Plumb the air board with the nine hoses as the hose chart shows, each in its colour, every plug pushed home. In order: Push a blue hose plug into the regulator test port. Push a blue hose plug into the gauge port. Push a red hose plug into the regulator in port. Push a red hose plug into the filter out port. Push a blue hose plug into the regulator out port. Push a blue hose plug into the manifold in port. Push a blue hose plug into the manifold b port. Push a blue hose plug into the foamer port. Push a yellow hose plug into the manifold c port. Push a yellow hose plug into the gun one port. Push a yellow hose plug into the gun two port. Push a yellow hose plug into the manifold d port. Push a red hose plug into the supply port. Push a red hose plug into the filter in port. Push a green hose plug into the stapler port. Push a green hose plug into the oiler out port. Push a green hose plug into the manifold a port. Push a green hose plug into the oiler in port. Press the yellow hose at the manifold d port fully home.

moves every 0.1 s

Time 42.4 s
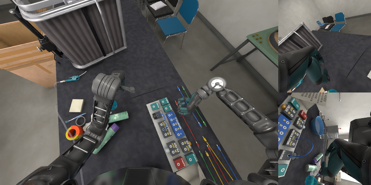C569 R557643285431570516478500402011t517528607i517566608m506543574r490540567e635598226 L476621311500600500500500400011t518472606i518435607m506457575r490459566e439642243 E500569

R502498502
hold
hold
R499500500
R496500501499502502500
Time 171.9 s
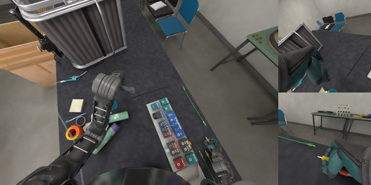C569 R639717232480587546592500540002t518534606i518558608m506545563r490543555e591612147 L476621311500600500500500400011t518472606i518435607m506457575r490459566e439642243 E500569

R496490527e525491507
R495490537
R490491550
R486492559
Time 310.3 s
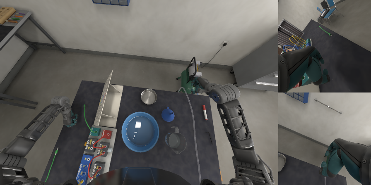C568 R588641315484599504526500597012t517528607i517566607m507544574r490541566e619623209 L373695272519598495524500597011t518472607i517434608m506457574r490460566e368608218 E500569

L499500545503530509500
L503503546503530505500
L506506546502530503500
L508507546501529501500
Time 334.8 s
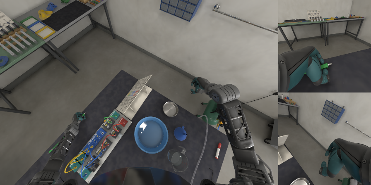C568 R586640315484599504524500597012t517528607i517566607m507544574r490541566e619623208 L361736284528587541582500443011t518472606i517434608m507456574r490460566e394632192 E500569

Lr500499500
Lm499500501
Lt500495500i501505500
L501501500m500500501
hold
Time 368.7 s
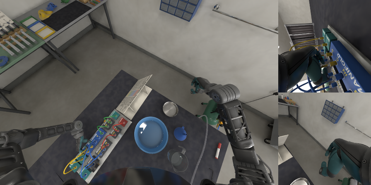C568 R587640315484599504524500597012t517528607i517566607m507544574r490541566e619623208 L403712214576553461546500589006t517469607i518438607m506456574r490459565e369599235 E500569

hold
Lt500499500i498497501
hold
Li498498501
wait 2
L493495502i499499501
L486490506i499500501
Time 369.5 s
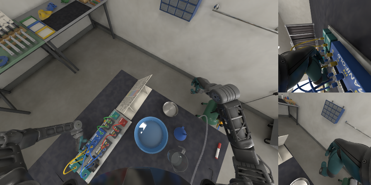C568 R587640315484599504524500597012t517528607i517566607m507544574r490541566e619623208 L401711215576553461546500589006t518468606i518436608m506456574r490459566e368598234 E500569

L477485512500501501500
L470482519500503501500i499501500
L464478528500507500500i500502499
L461475533501509501500
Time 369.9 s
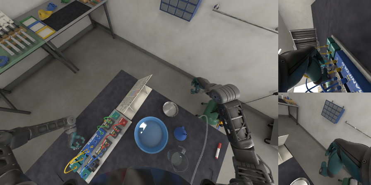C568 R587640315484599504524500597012t517528607i517566607m507544574r490541566e619623208 L388703224572553456552500586006t518468606i518437608m506456574r490459566e366593234 E500569

L467478532503509504500t500501500
L474484525505508508500
L482490516505507508500
L488494510504505506500
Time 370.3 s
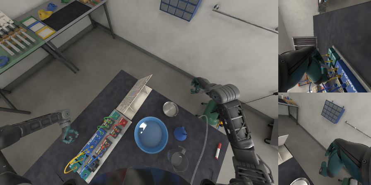C568 R587640315484599504524500597012t517528607i517566607m507544574r490541566e619623208 L378698232563562453560500580006t517468606i518438608m506456574r490459566e364587233 E500569

L494497505
hold
hold
hold
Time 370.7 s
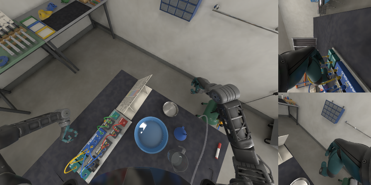C568 R587640315484599504524500597012t517528607i517566607m507544574r490541566e619623208 L377697233561564453561500579007t517469606i518438608m506456574r490459566e363586233 E500569

hold
hold
hold
hold
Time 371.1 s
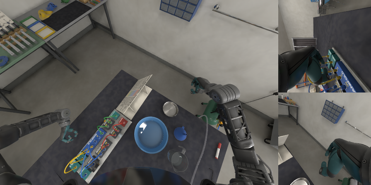C568 R587640315484599504524500597012t517528607i517566607m507544574r490541566e619623208 L377697233561564453561500579007t517469606i518438608m506456574r490459566e363586233 E500569

done
